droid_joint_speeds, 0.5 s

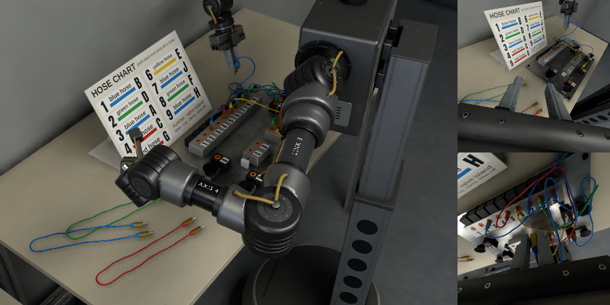R joints 97 32 -109 110 -68 21 14, 415 -189 200, -34 16 -93, -44 -90 0, 13. L joints 128 101 -123 111 -57 44 -133, 385 435 329, 30 -81 -50, -94 -34 0, 40. Torso joints 873. Base. Camera -115 1291 1232, 26 -70 -67, -93 -36 1

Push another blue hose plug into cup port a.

[-0.19, -0.57, 0.23, -0.22, 0.09, 0.02, 0.45, 1.00, 0.00, 0.00, 0.00, 0.01, 0.00, 0.00, 0.00, 0.63, 0.000, 0.000, 0.000, 0.000]
